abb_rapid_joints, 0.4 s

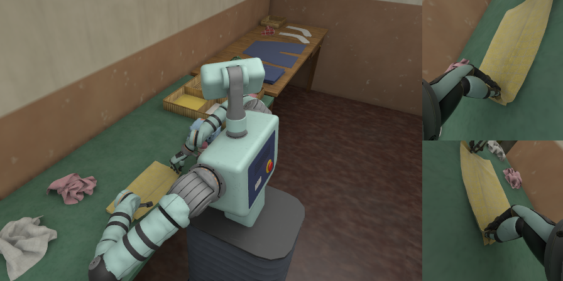R joints 51 64 -78 126 41 -54 67, 381 -140 20, -1 0 -100, 76 65 0, 0, tips 11 35 104, 18 40 105, 2 39 105. L joints 32 60 -53 123 47 -64 58, 406 172 19, 0 0 -100, -86 52 0, 0, tips 12 -38 105, 18 -42 105, 2 -40 104. Torso joints 250. Base. Camera -266 730 1016, 38 -70 -60, -87 -49 2
T_ROB_R: MoveAbsJ [50.9,63.9,-77.7,125.9,40.7,-54.0,67.2], vmax, fine, tool0;
T_ROB_R: g_MoveTo 0.0;
T_ROB_R: Set_thumb [11.4,35.0,104.4];
T_ROB_R: Set_index [18.0,40.0,104.8];
T_ROB_R: Set_middle [2.0,39.3,104.7];
T_ROB_L: MoveAbsJ [31.6,59.5,-53.0,122.8,47.3,-63.6,57.9], vmax, fine, tool0;
T_ROB_L: g_MoveTo 0.0;
T_ROB_L: Set_thumb [11.8,-37.9,104.6];
T_ROB_L: Set_index [18.1,-42.1,105.2];
T_ROB_L: Set_middle [2.0,-39.6,104.3];
Set_torso [250.0];
Set_base [0.0,0.0,0.0];

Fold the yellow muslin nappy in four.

T_ROB_R: MoveAbsJ [51.2,64.3,-77.6,126.2,41.0,-54.1,67.1], vmax, fine, tool0;
T_ROB_R: g_MoveTo 10.3;
T_ROB_R: Set_thumb [12.4,21.6,104.3];
T_ROB_R: Set_index [18.1,57.2,105.9];
T_ROB_R: Set_middle [2.8,56.9,105.9];
T_ROB_L: MoveAbsJ [32.0,59.7,-52.8,123.3,48.1,-64.2,58.2], vmax, fine, tool0;
T_ROB_L: g_MoveTo 9.9;
T_ROB_L: Set_thumb [12.7,-23.9,104.1];
T_ROB_L: Set_index [18.4,-57.3,105.8];
T_ROB_L: Set_middle [2.9,-58.9,105.2];
Set_base [0.0,0.2,0.0];
